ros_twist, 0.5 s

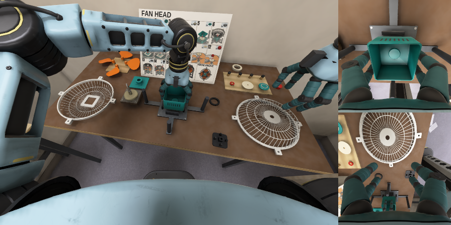R 344 -351 196, 0 0 -100, -99 17 0, 68, tips 19 -43 131, 19 42 132, -19 42 132, -19 -42 132. L 439 -28 85, -1 1 -100, -16 -99 -1, 84, tips 19 49 131, 19 -51 132, -19 -51 132, -19 50 132. Base. Head 0 57. Camera 123 -2 446, 54 0 -84, 0 -100 0

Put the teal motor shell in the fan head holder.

right_twist: {linear: {x: 0.000, y: 0.001, z: 0.000}, angular: {x: 0.00, y: 0.00, z: 0.00}}
right_gripper: {position: 0.069}
right_thumb: {thumb_x: 0.000, thumb_y: 0.000, thumb_z: 0.000}
right_index: {index_x: 0.000, index_y: 0.000, index_z: 0.000}
right_middle: {middle_x: 0.000, middle_y: 0.000, middle_z: 0.000}
right_ring: {ring_x: 0.000, ring_y: 0.000, ring_z: 0.000}
left_twist: {linear: {x: 0.000, y: 0.002, z: -0.002}, angular: {x: -0.01, y: 0.00, z: -0.01}}
left_gripper: {position: 0.069}
left_thumb: {thumb_x: 0.000, thumb_y: 0.000, thumb_z: 0.000}
left_index: {index_x: 0.000, index_y: 0.000, index_z: 0.000}
left_middle: {middle_x: 0.000, middle_y: 0.000, middle_z: 0.000}
left_ring: {ring_x: 0.000, ring_y: 0.000, ring_z: 0.000}
cmd_vel: {linear: {x: 0.000, y: 0.000}, angular: {z: 0.000}}
head: {pan: 0.00, tilt: 0.00}
